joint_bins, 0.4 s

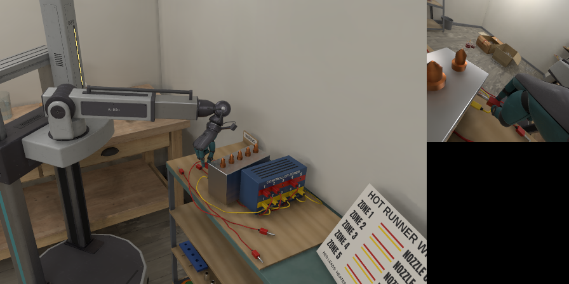R joints -27 87 150 -28 -112 143, 596 168 970, 13 -7 -99, -47 -88 0, 0, tips 15 41 121, 15 65 123, 7 33 71, -8 28 64, -17 31 56. Torso joints 704. Base. Camera 1206 -1182 1884, -35 80 -48, 92 40 1

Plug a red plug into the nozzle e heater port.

129 128 131 127 129 127 1 128 128 128 128 128 128 128 128 128 128 128 128 128 128 128 128 128 128 128
